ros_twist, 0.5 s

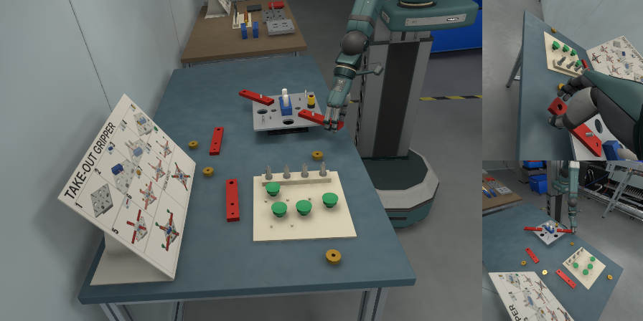R 606 -351 73, -1 0 -100, 83 -55 -1, 45, tips 15 17 124, 24 77 126, 6 77 125. Base. Camera 1542 -489 642, -79 -15 -59, -10 99 -11

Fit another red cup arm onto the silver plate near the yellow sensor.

twist: {linear: {x: -0.072, y: -0.024, z: 0.096}, angular: {x: -0.10, y: 0.04, z: 0.06}}
gripper: {position: 0.058}
thumb: {thumb_x: 0.000, thumb_y: -0.014, thumb_z: 0.000}
index: {index_x: 0.000, index_y: 0.012, index_z: 0.000}
middle: {middle_x: 0.000, middle_y: 0.014, middle_z: 0.000}
cmd_vel: {linear: {x: 0.000, y: 0.000}, angular: {z: 0.000}}
